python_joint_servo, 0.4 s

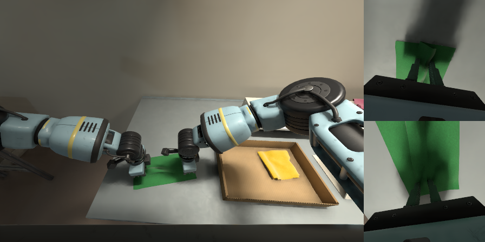R joints 113 8 -125 98 86 -56 -7, 415 -22 15, 3 0 -100, 99 15 3, 21. L joints 110 36 -123 114 -107 60 2, 404 169 15, 3 0 -100, 99 15 3, 24. Torso joints 459. Base. Head 0 46. Camera 162 0 577, 70 0 -72, 0 -100 0
right.servo_j([1.972, 0.142, -2.175, 1.718, 1.495, -0.977, -0.126])
right.gripper.move(0.021)
left.servo_j([1.920, 0.623, -2.139, 1.986, -1.863, 1.054, 0.026])
left.gripper.move(0.024)
torso.move(0.459)
base.move(0.000, 0.000, 0.000)
head.move(-0.001, 0.798)

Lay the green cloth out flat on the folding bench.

right.servo_j([1.972, 0.142, -2.174, 1.723, 1.492, -0.978, -0.121])
left.servo_j([1.918, 0.624, -2.140, 1.990, -1.868, 1.054, 0.031])
